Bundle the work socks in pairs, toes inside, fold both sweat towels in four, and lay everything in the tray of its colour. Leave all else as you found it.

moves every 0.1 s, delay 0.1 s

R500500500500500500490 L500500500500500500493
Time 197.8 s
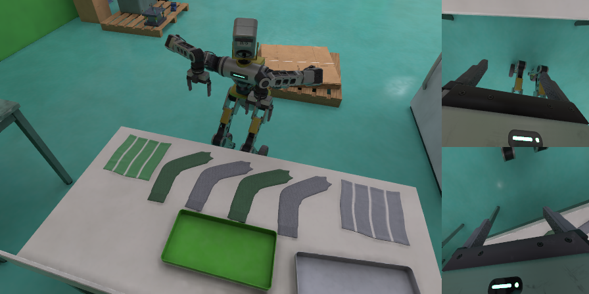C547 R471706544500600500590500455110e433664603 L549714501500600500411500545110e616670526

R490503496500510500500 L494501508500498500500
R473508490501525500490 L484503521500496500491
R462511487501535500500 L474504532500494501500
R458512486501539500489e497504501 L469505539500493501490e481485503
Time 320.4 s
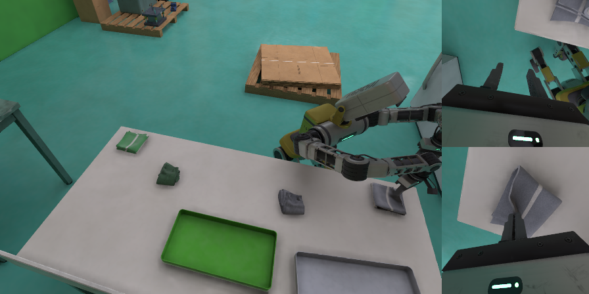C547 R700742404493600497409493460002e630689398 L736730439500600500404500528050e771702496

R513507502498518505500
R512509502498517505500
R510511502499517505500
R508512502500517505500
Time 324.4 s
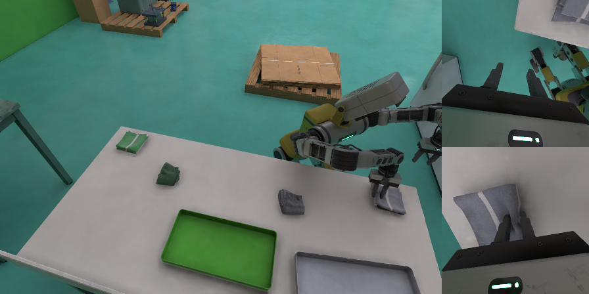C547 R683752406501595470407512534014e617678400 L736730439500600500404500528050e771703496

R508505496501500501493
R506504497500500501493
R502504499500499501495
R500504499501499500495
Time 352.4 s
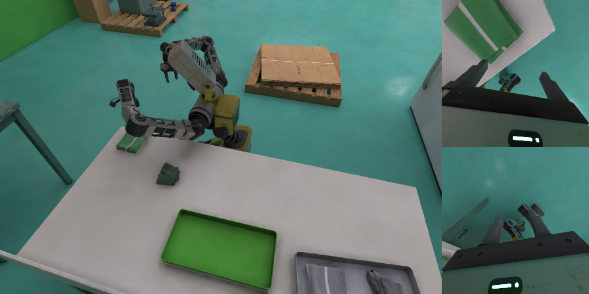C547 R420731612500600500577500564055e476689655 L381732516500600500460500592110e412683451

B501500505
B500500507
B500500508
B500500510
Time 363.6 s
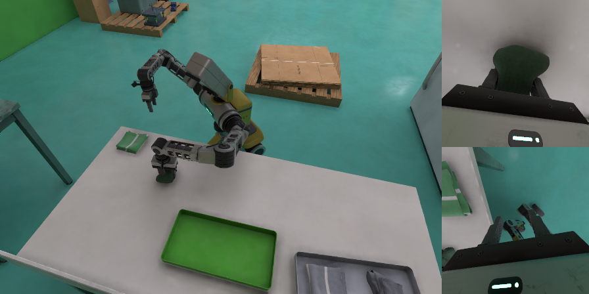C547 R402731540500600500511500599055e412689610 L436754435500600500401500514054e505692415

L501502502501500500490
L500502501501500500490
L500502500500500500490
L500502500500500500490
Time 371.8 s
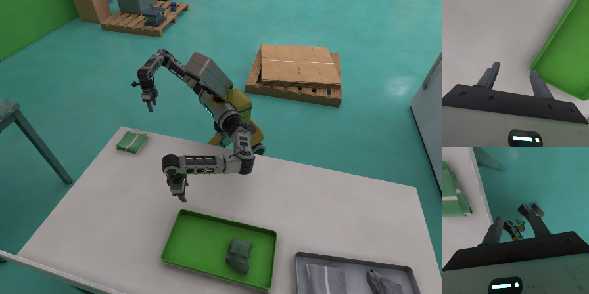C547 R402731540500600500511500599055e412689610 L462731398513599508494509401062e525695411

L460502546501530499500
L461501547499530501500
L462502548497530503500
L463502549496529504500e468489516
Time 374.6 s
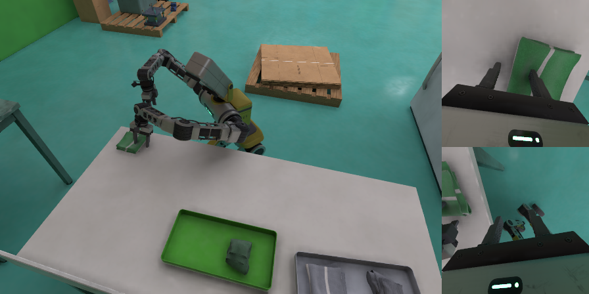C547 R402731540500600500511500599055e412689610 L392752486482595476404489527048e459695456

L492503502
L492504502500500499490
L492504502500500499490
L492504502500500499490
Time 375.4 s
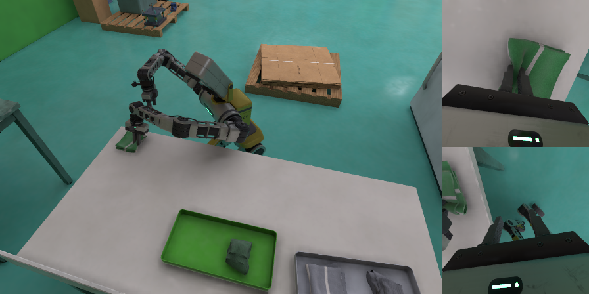C547 R402731540500600500511500599055e412689610 L385752488482595476404489527011e456698463

L499504500500500499494
L499504500500500500495
hold
hold
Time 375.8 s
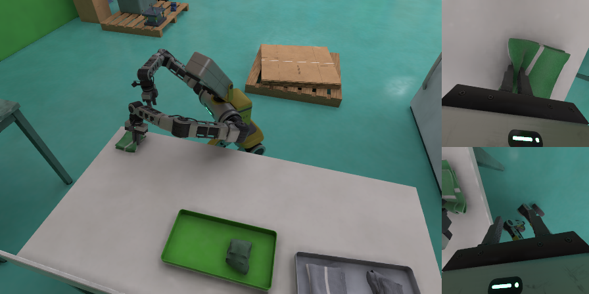C547 R402731540500600500511500599055e412689610 L385752488482595476404489526010e456698464

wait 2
L501490502
L503475504
L505460506
L506451506
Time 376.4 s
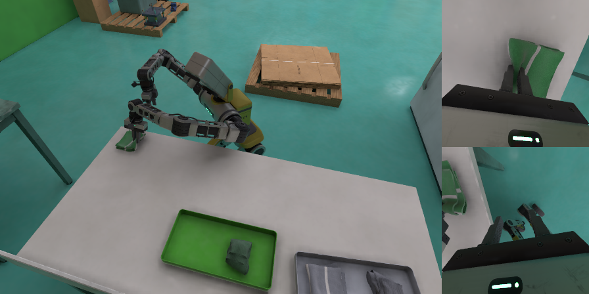C547 R402731540500600500511500599055e412689610 L385747489483596476404489527010e456696464

L509448503
L513450496
L520462480
L526477465501500501500
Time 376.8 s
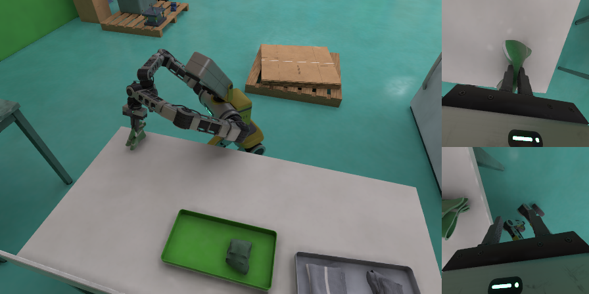C547 R402731540500600500511500599055e412689610 L389725490482595476404489527010e460686467

L528489456e529486449
L529495454502500501500
L529498453
L530498452501500501500
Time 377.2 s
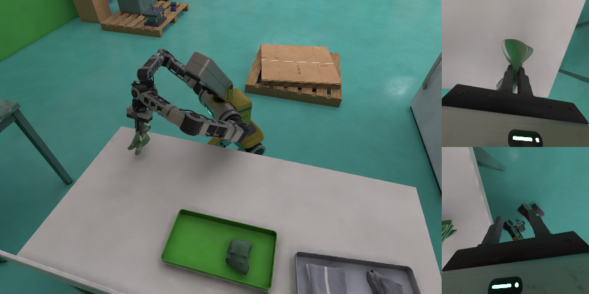C547 R402731540500600500511500599055e412689610 L401718473480595478405486527010e472680447

L529498453501500501500
L529497454501500501500
L529497454501501501500
L529498453501500502500e540508471
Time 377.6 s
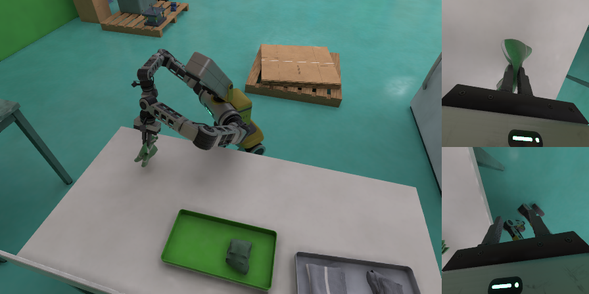C547 R402731540500600500511500599055e412689610 L415717452478595479405484527010e488682429

L529498453501500502500
L529497453501500501500
L529497453501500501500
L529498454501500501500
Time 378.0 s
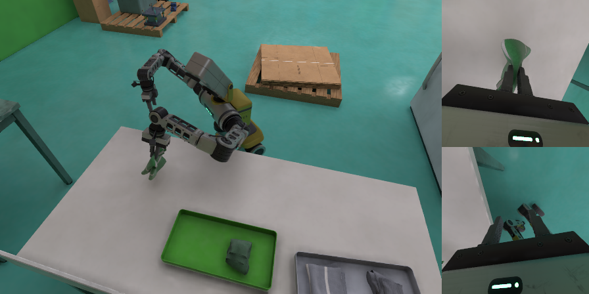C547 R402731540500600500511500599055e412689610 L428716432476595481406481527010e505687418

L529498454501500501500
L529497453501500502500e533513490
L528497453501500502500e532511493
L529497454501500502500
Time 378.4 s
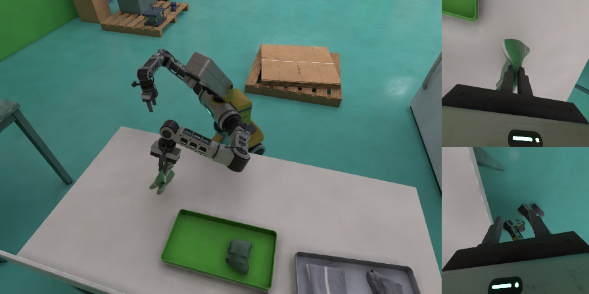C547 R402731540500600500511500599055e412689610 L441715411474595483406479527010e521693412

L529498454501500502500
L529498453
L528498453501500501500
L528498453501500502500
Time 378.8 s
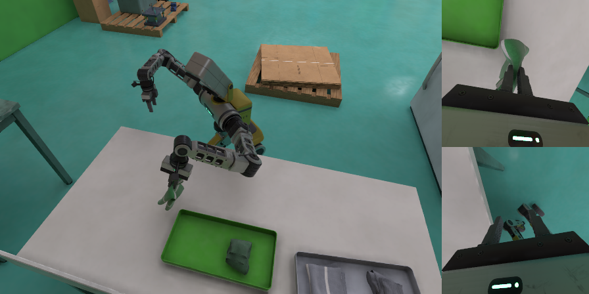C547 R402731540500600500511500599055e412689610 L454714391471595485407476527010e531699410

L527500453501500502500
L524503452501500503500
L512514454502501505500
L503525457502501507500
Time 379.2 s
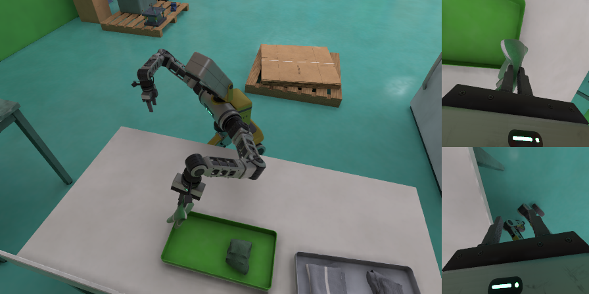C547 R402731540500600500511500599055e412689610 L466714370468594487408473527010e535702409

L506533463502500507500
L517535470502500505500
L531534478502500500500
L541532485502500495500
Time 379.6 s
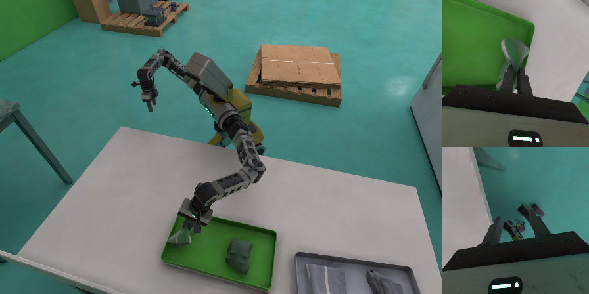C547 R402731540500600500511500599055e412689610 L471728354461592491410464526010e536707408

L541533489501500489500
L535535491501500485500e506503501
L525531494500499484500
L516524496499499486518
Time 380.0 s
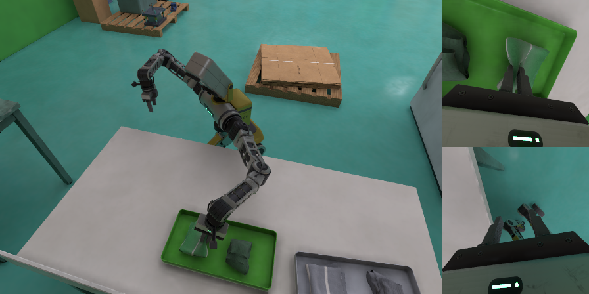C547 R402731540500600500511500599055e412689610 L488743348474596493406477526010e542711409

L508514498500500491500
L502504499500500497528
L500498500
hold
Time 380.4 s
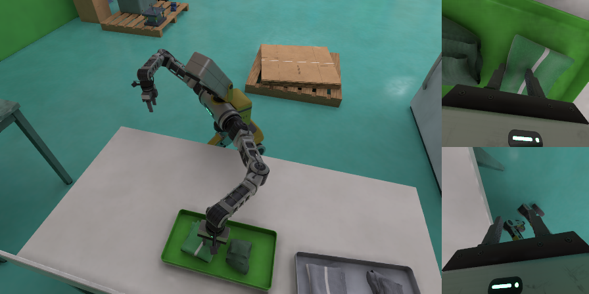C547 R402731540500600500511500599055e412689610 L493749347487599493404489525055e541712408

hold
hold
L501485502
L502470505
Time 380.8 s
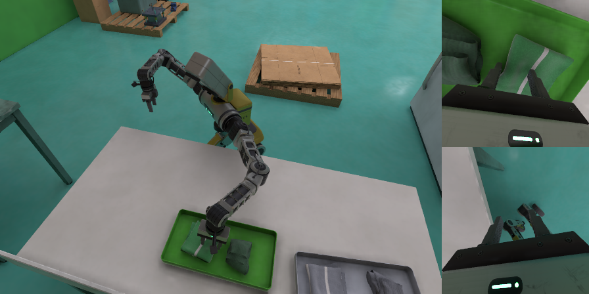C547 R402731540500600500511500599055e412689610 L493748347487599493404490525055e541712408

L504463513
L505465520
L506473525
L505482525
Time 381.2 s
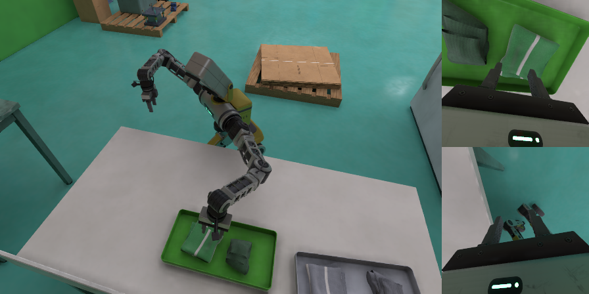C547 R402731540500600500511500599055e412689610 L494733354487599492404489525055e542709409

L503492515
L501498505
hold
hold
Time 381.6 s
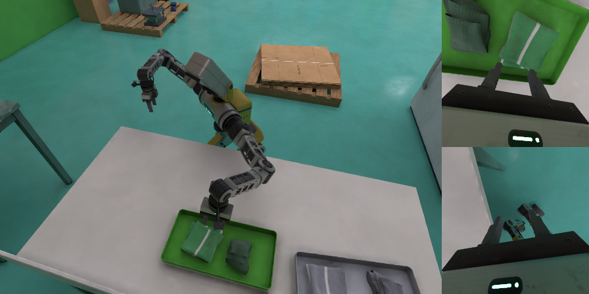C547 R402731540500600500511500599055e412689610 L496729359487599492404489525055e546710410

hold
hold
hold
hold
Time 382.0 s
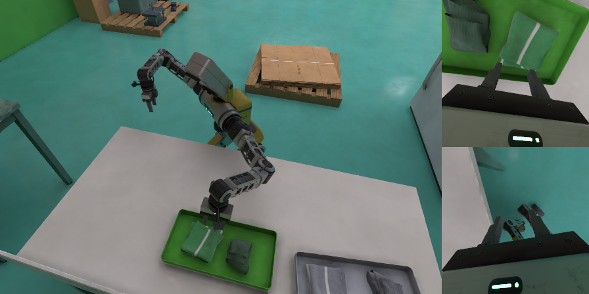C547 R402731540500600500511500599055e412689610 L496729360487599492404489525055e546710410

hold
hold
hold
hold
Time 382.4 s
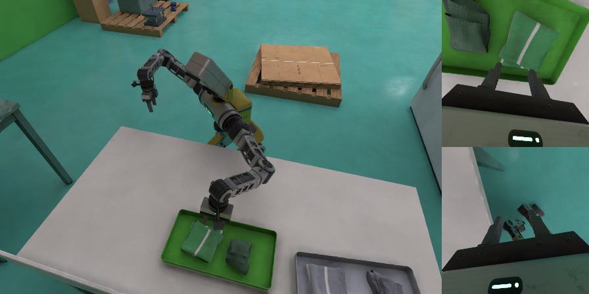C547 R402731540500600500511500599055e412689610 L496729359487599493404489525055e546710410

done
